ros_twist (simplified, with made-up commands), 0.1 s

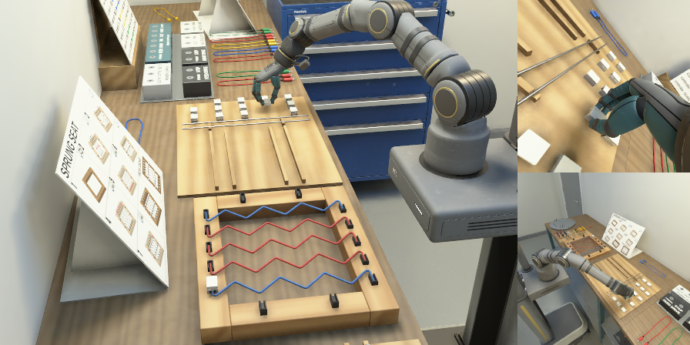R 419 -461 37, 0 0 -100, 100 -1 0, 14, tips 13 25 104, 19 51 106, 6 51 106. Base. Camera 636 1123 743, -10 -85 -51, -99 13 -2

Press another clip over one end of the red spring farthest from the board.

twist: {linear: {x: 0.031, y: 0.123, z: 0.091}, angular: {x: 0.00, y: 0.00, z: 0.00}}
gripper: {position: 0.000}
thumb: {thumb_x: 0.000, thumb_y: 0.000, thumb_z: 0.000}
index: {index_x: 0.000, index_y: 0.000, index_z: 0.000}
middle: {middle_x: 0.000, middle_y: 0.000, middle_z: 0.000}
cmd_vel: {linear: {x: 0.000, y: 0.000}, angular: {z: 0.00}}
